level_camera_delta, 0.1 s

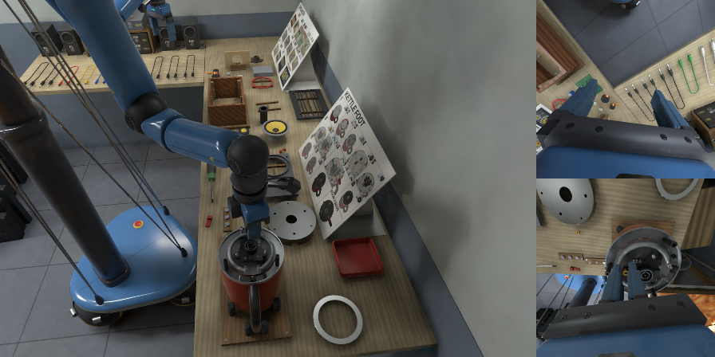R -36 616 454, 0 100 0, 34 0 -94, 13. L -439 570 1437, 0 100 0, -80 0 60, 94. Base. Camera 841, 0 70 71, 100 0 0

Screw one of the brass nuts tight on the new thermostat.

R498494502500446500503 L500500500 B500500500
